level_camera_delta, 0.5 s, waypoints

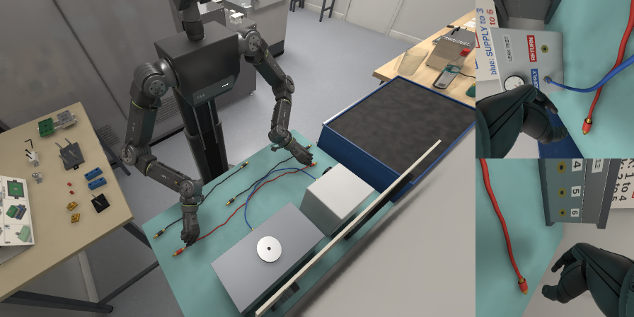R -253 842 268, -56 70 -44, 61 0 -79, 15, tips 13 20 104, 13 59 105, 5 36 62, -8 34 56, -18 33 50. L 281 844 631, 69 68 23, -32 0 95, 16, tips 13 -20 105, 12 -59 105, 5 -37 62, -8 -34 55, -18 -32 50. Base. Camera 921, -5 79 61, 100 6 0

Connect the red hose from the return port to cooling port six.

R477568489499509503499t500500500i500500500m500500500l500500500 L516565512499492500500t500500500i500500500m500500500r500500500l500500500 B500500500
